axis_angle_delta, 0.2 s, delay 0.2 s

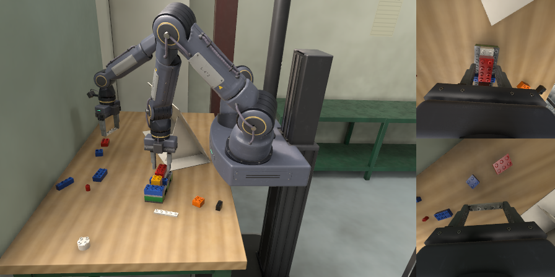R 602 -168 917, 0 0 -100, -39 -92 0, 79. L 363 72 878, 0 0 -100, -99 17 0, 44. Base. Camera 272 997 1439, -7 -90 -43, -100 6 4

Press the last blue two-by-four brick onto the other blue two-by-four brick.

right position: 0.0 0.0 0.0; gripper: 6.9
left position: 0.0 0.0 2.2; rotation: -0.63 0.40 -0.66 0.1
base: 0.0 0.0 0.0
